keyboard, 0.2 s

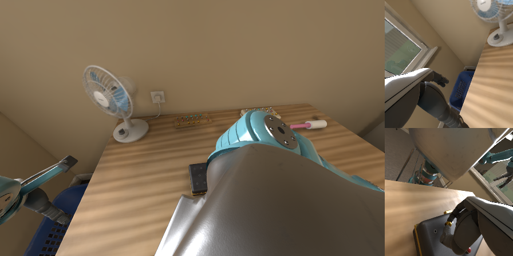R 165 510 260, -5 100 -4, -75 -6 -66, 2, tips 18 34 106, 18 58 108, 7 44 63. L -335 337 99, 0 100 0, 93 0 -38, 96, tips 15 12 123, 21 -106 124, 4 -106 125. Base. Head -68 42. Camera 562, 0 67 75, 100 0 0

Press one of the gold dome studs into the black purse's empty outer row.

R> x2
